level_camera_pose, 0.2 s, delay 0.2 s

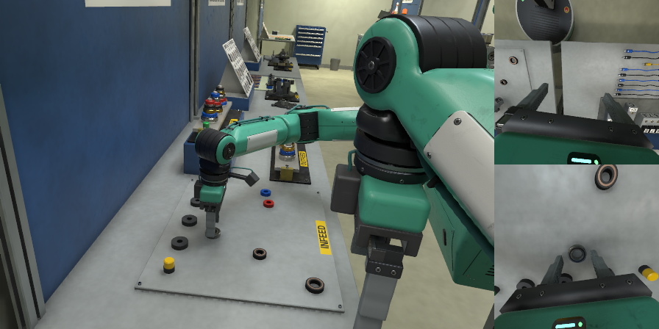R -51 508 778, 0 100 0, -8 0 -100, 55. L 133 244 292, 0 100 1, -24 1 -97, 110. Camera 537, 3 40 92, 100 -7 0
R487627444500600500492500400055 L533561323500600501476501403110

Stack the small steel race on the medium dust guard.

R487631444
